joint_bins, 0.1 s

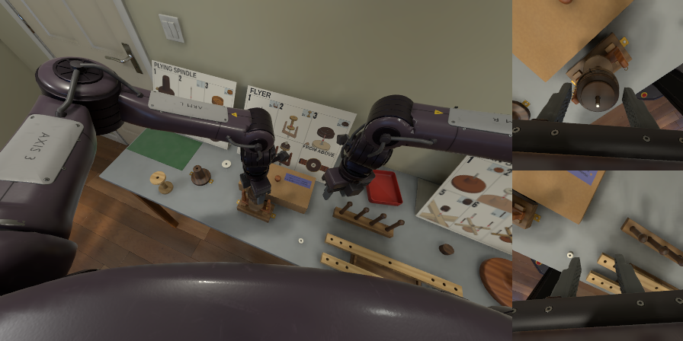R joints 100 54 -112 120 -74 -3 140, 396 -216 216, 0 0 -100, 26 -97 0, 44. L joints 91 13 -113 97 -68 -2 107, 421 19 157, 1 1 -100, -91 -42 -1, 66. Torso joints 854. Base. Head 3 57. Camera 126 2 751, 54 3 -84, 5 -100 0

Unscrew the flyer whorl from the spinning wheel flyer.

128 128 128 128 128 128 128 101 132 126 123 127 132 134 84 153 128 128 128 128 128 128
